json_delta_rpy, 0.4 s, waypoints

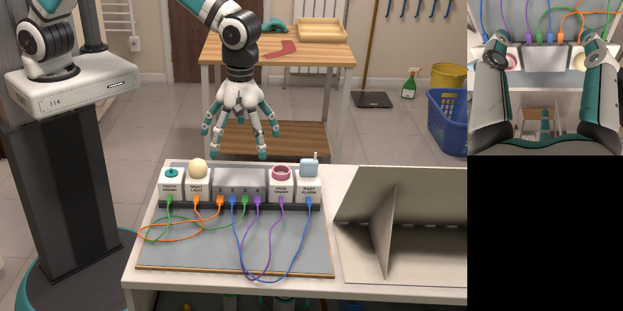R 631 199 1047, -1 0 -100, -99 15 1, 158, tips 0 -90 147, 86 -28 146, 53 73 147, -53 73 147, -85 -28 146. Base. Camera 1299 -414 1560, -64 56 -53, 67 75 0

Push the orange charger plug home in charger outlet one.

{"arm": {"position": {"x": 2.9, "y": -9.6, "z": -8.5}, "rotation": {"roll": 2.6, "pitch": 2.9, "yaw": -6.5}, "grip": 0.97, "thumb": {"thumb_x": 0.0, "thumb_y": 4.4, "thumb_z": -0.6}, "index": {"index_x": -6.1, "index_y": 1.6, "index_z": -0.2}, "middle": {"middle_x": -2.8, "middle_y": -4.4, "middle_z": -0.5}, "ring": {"ring_x": 2.7, "ring_y": -3.9, "ring_z": -0.5}, "little": {"little_x": 6.1, "little_y": 1.8, "little_z": -0.2}}, "base": {"forward": 0.1, "left": -0.1, "turn_left": 0.0}}
